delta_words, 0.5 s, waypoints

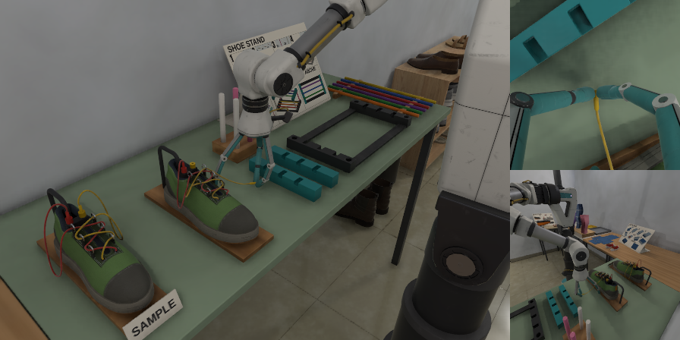R 4 586 855, 1 100 0, -23 0 -97, 69, tips 0 -7 200, 7 4 201, -93 53 196. Camera 1419, 0 54 84, 100 -1 0

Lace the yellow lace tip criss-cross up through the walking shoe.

R right 1 down 14 tipaway 0 close 15t500503499i497497499m501500500
